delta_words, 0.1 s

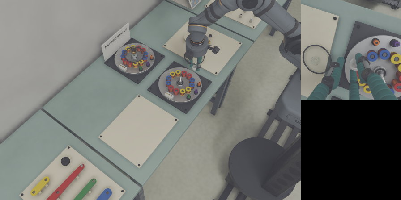R 208 1080 910, 10 99 12, 39 8 -92, 30. Base. Camera 2035, -2 84 55, 100 2 0

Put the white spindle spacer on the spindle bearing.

R left 38 up 13 near 26 tipaway 0 close 8 B500500500
